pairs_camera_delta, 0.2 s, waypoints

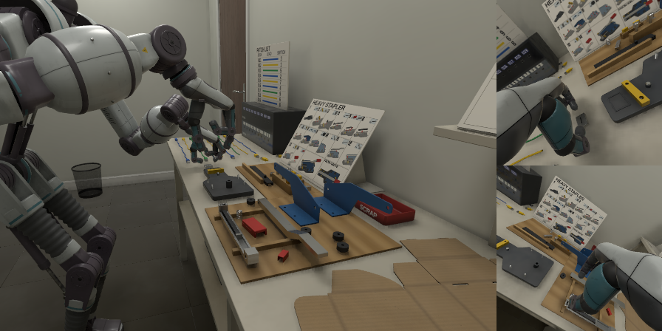R -86 -57 797, 0 95 30, 93 -11 34, 28, tips 22 25 153, 22 92 155, 9 54 93. L -165 -12 1270, 0 96 29, -91 12 -41, 24, tips 24 -27 133, 25 -89 135, 9 -54 93. Camera 385, 0 -96 -30

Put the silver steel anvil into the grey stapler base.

R: position x=+0 y=+1 z=+1 rotation rx=-0.1 ry=-0.3 rz=-0.1 grip=-1 thumb thumb_x=+0 thumb_y=+0 thumb_z=+0 index index_x=+0 index_y=+0 index_z=+0 middle middle_x=+0 middle_y=+0 middle_z=+0 | L: position x=+2 y=+13 z=+4 rotation rx=+0.0 ry=+0.5 rz=+0.2 grip=+1 thumb thumb_x=+0 thumb_y=+0 thumb_z=+0 index index_x=+0 index_y=+0 index_z=+0 middle middle_x=+0 middle_y=-1 middle_z=+0
